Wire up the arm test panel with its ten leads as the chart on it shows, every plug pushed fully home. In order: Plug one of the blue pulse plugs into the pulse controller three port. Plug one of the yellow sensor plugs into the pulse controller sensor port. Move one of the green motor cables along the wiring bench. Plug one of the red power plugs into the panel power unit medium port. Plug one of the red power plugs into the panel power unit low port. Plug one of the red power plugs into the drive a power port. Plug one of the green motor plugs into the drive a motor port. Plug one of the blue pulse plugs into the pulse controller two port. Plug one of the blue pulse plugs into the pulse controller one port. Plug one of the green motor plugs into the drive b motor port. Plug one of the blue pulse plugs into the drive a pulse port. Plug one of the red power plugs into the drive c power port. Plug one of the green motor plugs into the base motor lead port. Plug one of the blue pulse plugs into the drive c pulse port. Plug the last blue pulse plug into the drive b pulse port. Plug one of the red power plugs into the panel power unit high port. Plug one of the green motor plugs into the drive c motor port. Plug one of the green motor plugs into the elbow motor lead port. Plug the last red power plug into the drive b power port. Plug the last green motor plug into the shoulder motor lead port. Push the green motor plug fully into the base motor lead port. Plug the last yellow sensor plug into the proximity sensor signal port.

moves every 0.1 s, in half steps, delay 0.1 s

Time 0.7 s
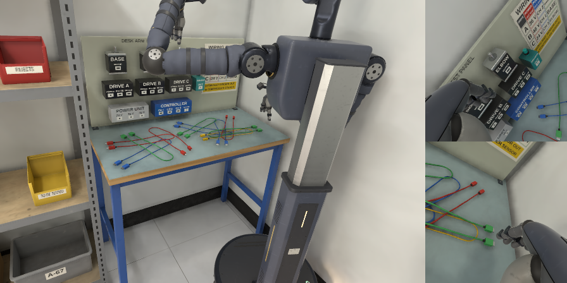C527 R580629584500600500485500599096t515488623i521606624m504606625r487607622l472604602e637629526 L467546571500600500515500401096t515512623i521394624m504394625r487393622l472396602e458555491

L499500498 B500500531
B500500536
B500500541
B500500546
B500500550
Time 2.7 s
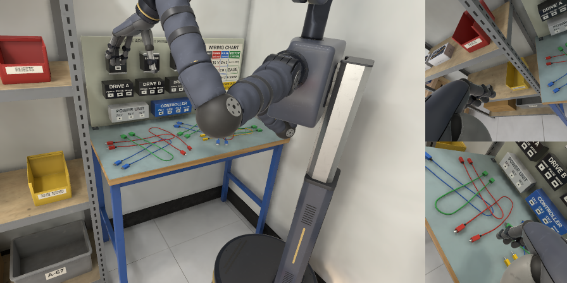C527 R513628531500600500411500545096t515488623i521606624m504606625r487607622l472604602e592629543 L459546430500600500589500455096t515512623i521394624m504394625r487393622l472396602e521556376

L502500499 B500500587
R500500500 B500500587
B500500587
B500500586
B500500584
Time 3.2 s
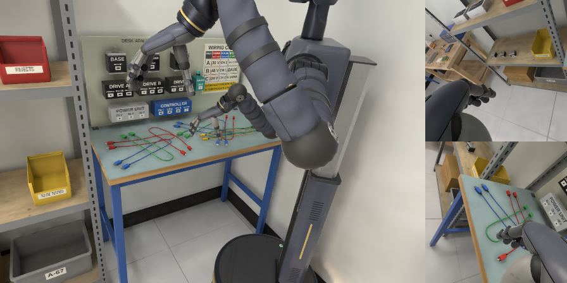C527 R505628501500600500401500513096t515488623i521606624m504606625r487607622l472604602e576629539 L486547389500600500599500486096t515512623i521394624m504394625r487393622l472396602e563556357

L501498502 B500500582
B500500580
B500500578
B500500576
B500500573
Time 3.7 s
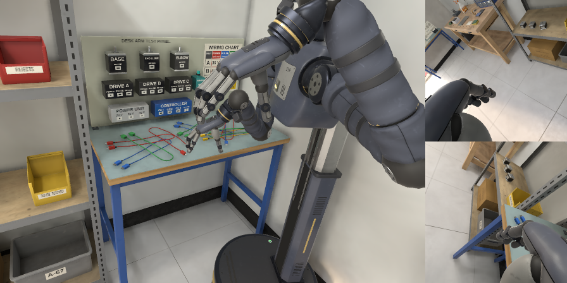C527 R507628473500600500401500483096t515488623i521606624m504606625r487607622l472604602e564629530 L523546360500600500599500517096t515512623i521394624m504394625r487393622l472396602e604556353

R501500502 B500500570
B500500566
L499500502 B500500563
B500500559
B500500555
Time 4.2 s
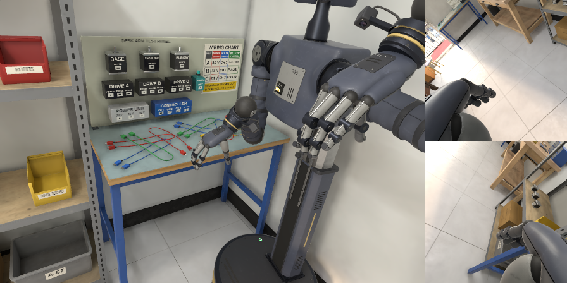C527 R515628451500600500409500459096t515488623i521606624m504606625r487607622l472604602e556629521 L558547345500600500591500541096t515512623i521394624m504394625r487393622l472396602e638556358

B500500550
B500500546
L498498501 B500500542
B500500537
R499500502 L498500501 B500500532
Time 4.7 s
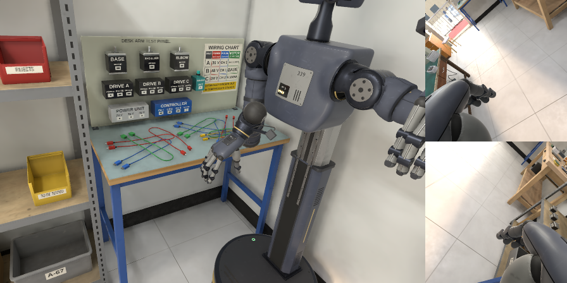C527 R524628437500600500418500443096t515488623i521606624m504606625r487607622l472604602e552629513 L585546340500600500583500557096t515512623i521394624m504394625r487393622l472396602e660555367

B500500526
B500500521
B500500516
L496500501 B500500512
B500500506
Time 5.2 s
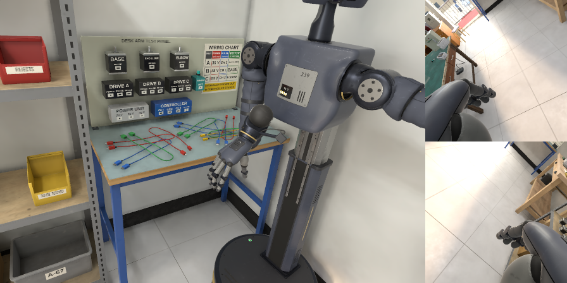C527 R529628431500600500423500437096t515488623i521606624m504606625r487607622l472604602e550629510 L598547340500600500577500563096t515512623i521394624m504394625r487393622l472396602e670555372

B503500502
B512500500
B524500500
B536500500
B547500500
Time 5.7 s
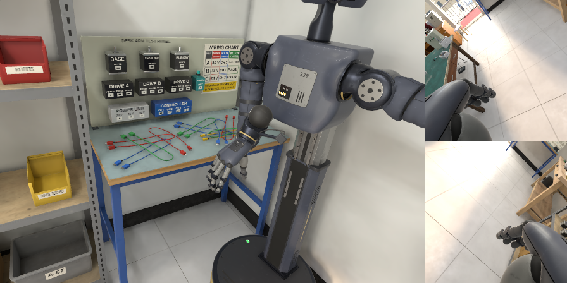C527 R525628426499600500423499436096t515488623i521606624m504606625r487607622l472604602e543629503 L594546336499600500577501564096t515512623i521394624m504394625r487393622l472396602e663555367

B556500500
B561500501
B563500501
B563500501
B561500501
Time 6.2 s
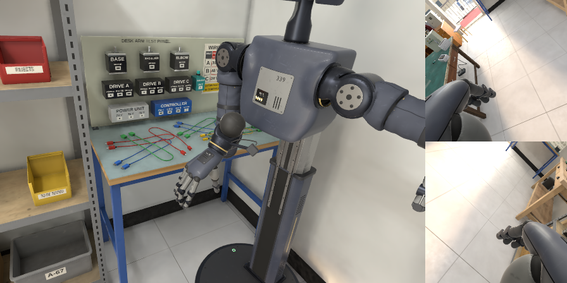C527 R500629405500600500423500436096t515488623i521606624m504606625r487607622l472604602e518629483 L569547315500600500577500564096t515512623i521394624m504394625r487393622l472396602e639555346

B555500501
B546500501
B536500501
B524500501
B511500500
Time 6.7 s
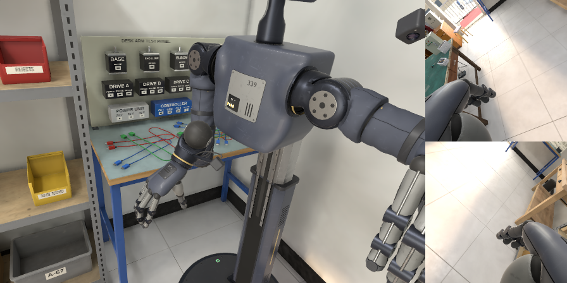C527 R480629388500600500423500436096t515488623i521606624m504606625r487607622l472604602e500629468 L550547298500600500577500564096t515512623i521394624m504394625r487393622l472396602e622555332

B502500494
B500500481
R501498504 B500500465
R494502502 L492500500 B500500451
B500500440
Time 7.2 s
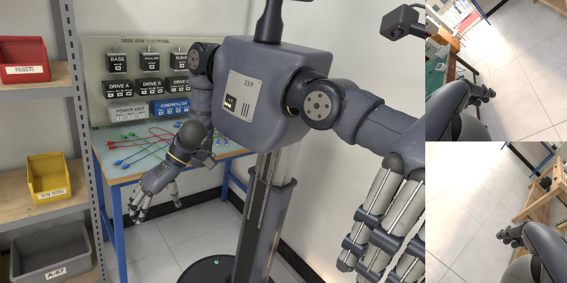C527 R476628393500600500419500441096t515488623i521606624m504606625r487607622l472604602e502629472 L540546299499600500581500559096t515512623i521394624m504394625r487393622l472396602e610555325

L494500502 B500500433
B499500429
B499500429
L501498502 B500500432
R498500501 B500500439
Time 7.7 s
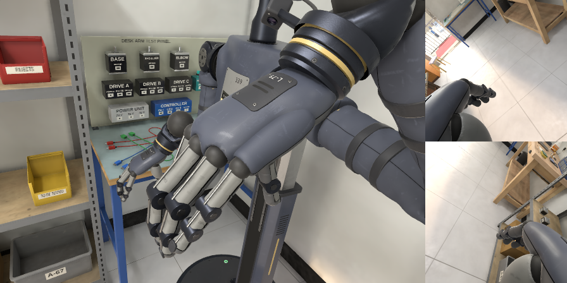C527 R463628414500600500407500464096t515488623i521606624m504606625r487607622l472604602e509629483 L500546306500600500593500536096t515512623i521394624m504394625r487393622l472396602e575554313

B500500449
L502500499 B500500462
R504498499 L506498498 B500500477
hold
L506500498
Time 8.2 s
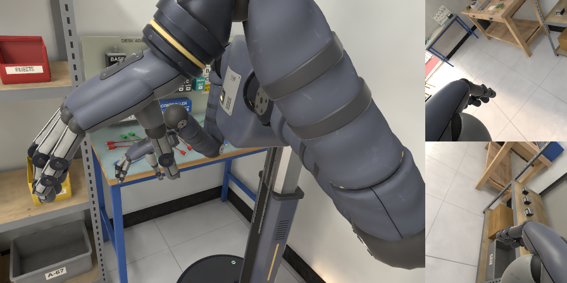C527 R458629427500600500403500478096t515488623i521606624m504606625r487607622l472604602e513629488 L479546315500600500598500522096t515512623i521394624m504394625r487393622l472396602e558554311

R501500498
hold
hold
hold
hold
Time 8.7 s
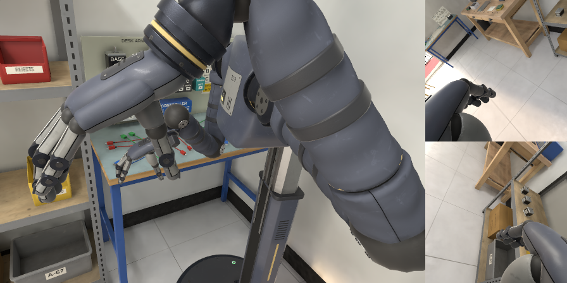C527 R458629426500600500403500477096t515488623i521606624m504606625r487607622l472604602e513629488 L480546315500600500597500522096t515512623i521394624m504394625r487393622l472396602e559555311

hold
hold
Ri499500500m500490500r500497501
Ri497500500m500466493r500476499l501488505
Ri495500500m501445471r501442481l504457504
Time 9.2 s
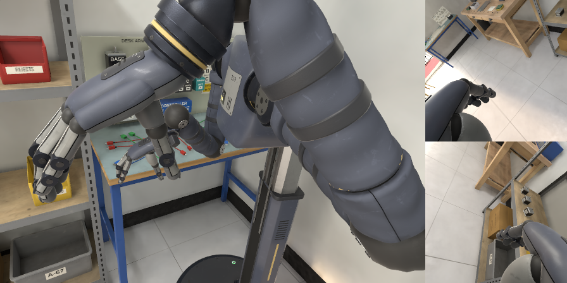C527 R459629426500600500403500477096t515488623i520606624m504593625r487600623l472602604e513629488 L480546314500600500597500522096t515512623i521394624m504394625r487393622l472396602e559555311

Ri495500500m502451457r502440455l507437481
Rm502473461r503461449l506450456
Rm501492479r502489464l503477458
Rm501498493l500498475
Rm500499495l500500494
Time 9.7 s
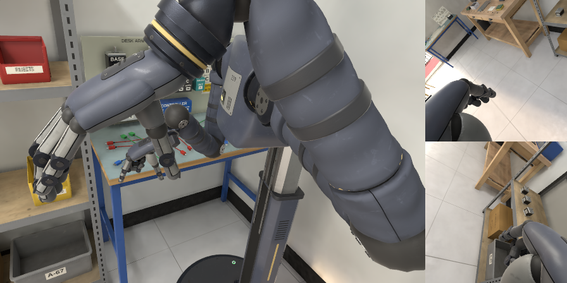C527 R459628426500600500403500478072t515488623i515605624m506544578r490540568l478538564e513629488 L480546314500600500597500522096t515512623i521394624m504394625r487393622l472396602e559555311

Rr500500498l501500498
R499500502t500503501i500492502l501501497
R490500519500510500500t500511502i500483502m500500499e487502514
R479498539498520501500t500511501i500484501e472502528
R469498558496528499500t500513500i500489500e464502543
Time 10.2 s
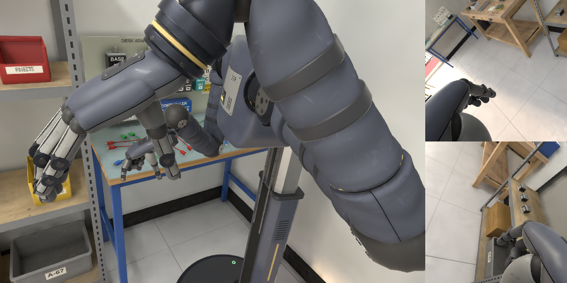C527 R456628430500600500401500485055t515497625i515590626m506543575r490540566l479539559e510630491 L480547314500600500597500522096t515512623i521394624m504394625r487393622l472396602e559555311

R463500572496534499500t500510500i500490500e470500545
R463500580496538499500t500511500i500488500e489500538
R463498580496538501500t500513500i500489500
R463498580498538501500i500488500
R462502578498538501500t500510500i500495500
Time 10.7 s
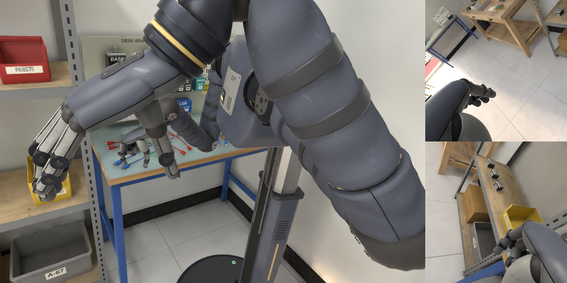C527 R446628451499600495402500519030t515514625i515574626m506543574r490540566l479539559e507630500 L480546315500600500597500522096t515512623i521394624m504394625r487393622l472396602e559555311

R465502579496540501500t500509500i500495500
R465498581496540501500t500501500i500495499
R466498583497538503500t501512498i502482496m500500498r500501498l500500499e495500520
R464502584499538502500t500504500i500499500m500501500r500501500l500499500e493500522
R472502590497538503500t501514497i501490497m500500499r500500499l500500499e504500522
